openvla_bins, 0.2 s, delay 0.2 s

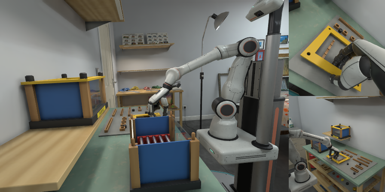R 100 141 923, 16 97 18, -98 18 -6, 26, tips 21 43 176, 33 90 178, 9 90 178, -14 57 87, -30 57 78. Base. Camera 342, -5 -98 -18

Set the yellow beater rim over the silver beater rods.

128 124 127 128 127 131 19 128 128 128 128 128 128 128 127 128 128 129 125 128 129 126 128 128 128
